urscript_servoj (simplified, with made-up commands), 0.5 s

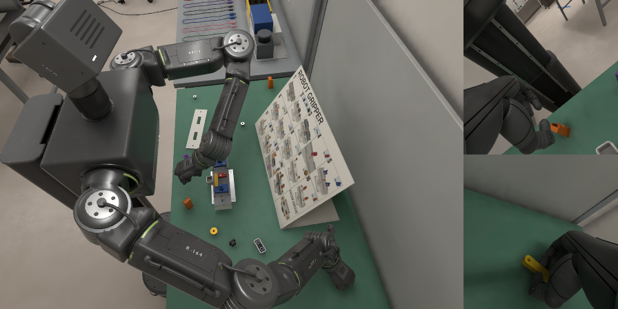R joints 73 34 -114 66 44 -56 107, 612 -302 -3, 0 0 -100, 73 -69 0, 2, tips 14 27 90, 15 48 91, 5 37 57, -8 34 51, -18 33 46. L joints 91 15 -114 128 117 -59 -83, 181 18 157, -4 0 -100, 100 0 -4, 9, tips 15 -24 90, 15 -54 92, 5 -37 62, -9 -33 56, -18 -33 50. Torso joints 801. Base. Camera 329 -423 912, 0 56 -83, 99 -9 -7
right: servoj([1.2722, 0.5887, -1.9977, 1.1604, 0.7616, -0.9690, 1.8683])
right: rq_move(247)
right: set_thumb([0.014, 0.027, 0.090])
right: set_index([0.015, 0.048, 0.091])
right: set_middle([0.005, 0.037, 0.057])
right: set_ring([-0.008, 0.034, 0.051])
right: set_little([-0.018, 0.033, 0.046])
left: servoj([1.5877, 0.2610, -1.9954, 2.2341, 2.0441, -1.0341, -1.4528])
left: rq_move(228)
left: set_thumb([0.015, -0.024, 0.090])
left: set_index([0.015, -0.054, 0.092])
left: set_middle([0.005, -0.037, 0.062])
left: set_ring([-0.009, -0.033, 0.056])
left: set_little([-0.018, -0.033, 0.050])
set_torso([0.801])
set_base([0.000, 0.000, 0.0000])

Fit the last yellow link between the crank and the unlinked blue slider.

right: servoj([1.3600, 0.6465, -2.0209, 1.2885, 0.7886, -1.0294, 1.8719])
right: rq_move(255)
right: set_thumb([0.015, 0.033, 0.088])
right: set_index([0.016, 0.043, 0.089])
right: set_middle([0.005, 0.037, 0.053])
right: set_ring([-0.008, 0.034, 0.049])
right: set_little([-0.018, 0.034, 0.044])
left: servoj([1.5901, 0.2613, -1.9927, 2.2366, 2.0464, -1.0347, -1.4505])
left: rq_move(229)
left: set_thumb([0.015, -0.025, 0.090])
left: set_index([0.015, -0.054, 0.091])
left: set_ring([-0.009, -0.034, 0.056])
left: set_little([-0.018, -0.033, 0.049])
set_torso([0.799])
set_base([0.000, 0.000, 0.0003])
